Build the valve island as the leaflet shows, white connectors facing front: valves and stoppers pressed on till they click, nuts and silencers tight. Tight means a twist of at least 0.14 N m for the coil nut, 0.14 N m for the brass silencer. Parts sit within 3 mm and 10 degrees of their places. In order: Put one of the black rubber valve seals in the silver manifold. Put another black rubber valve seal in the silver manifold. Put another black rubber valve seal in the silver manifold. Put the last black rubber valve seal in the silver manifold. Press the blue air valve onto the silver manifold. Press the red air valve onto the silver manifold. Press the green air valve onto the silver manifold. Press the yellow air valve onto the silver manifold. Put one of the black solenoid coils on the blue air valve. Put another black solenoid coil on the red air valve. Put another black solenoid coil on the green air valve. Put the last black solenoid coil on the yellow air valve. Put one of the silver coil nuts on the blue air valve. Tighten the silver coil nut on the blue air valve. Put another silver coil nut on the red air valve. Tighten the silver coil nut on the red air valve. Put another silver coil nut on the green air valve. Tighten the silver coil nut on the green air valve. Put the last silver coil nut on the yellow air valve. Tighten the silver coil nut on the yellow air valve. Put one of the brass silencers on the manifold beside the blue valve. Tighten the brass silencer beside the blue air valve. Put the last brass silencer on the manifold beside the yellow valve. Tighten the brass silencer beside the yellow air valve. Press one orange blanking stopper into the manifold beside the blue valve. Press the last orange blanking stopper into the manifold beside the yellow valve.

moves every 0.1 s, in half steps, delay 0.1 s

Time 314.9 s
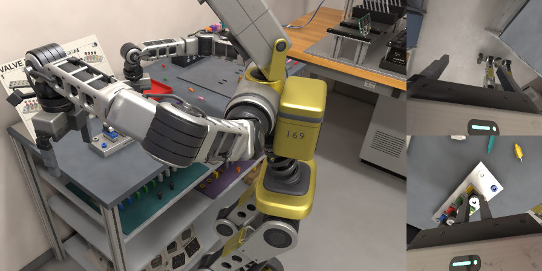C536 R440680542500600501599500516021e504629574 L432625402500600500529500596110e491581362

R500502496497610499500e500496500
R500502496497602499500
R500502496500562500500
R500502496500522500500
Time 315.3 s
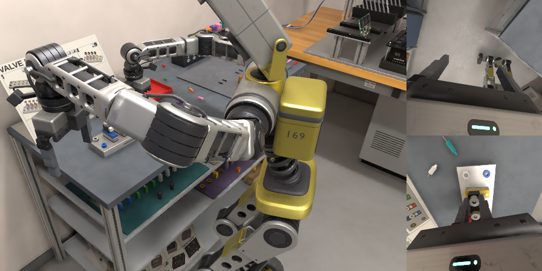C536 R440680541500600500576500434021e504629574 L432625402500600500529500596110e491581362

hold
hold
R500502496498498501514
R500502496498498501508
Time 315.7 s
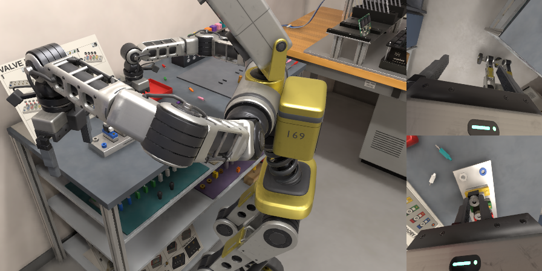C536 R440680541500600501572501431021e504629574 L432625402500600500529500596110e491581362

hold
hold
R498500501500492500500
R499498503500452500500
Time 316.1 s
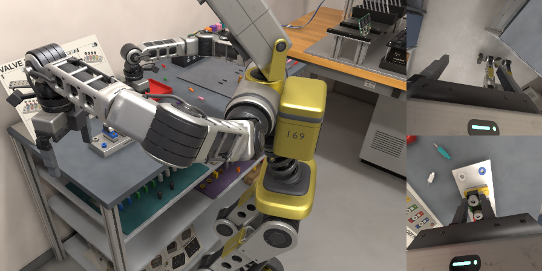C536 R440680541500600500573500432029e504629574 L432625402500600500529500596110e491581362

R501498502500410500500
R500500500500394500500
R500500500500390500500
R500500500500388500500
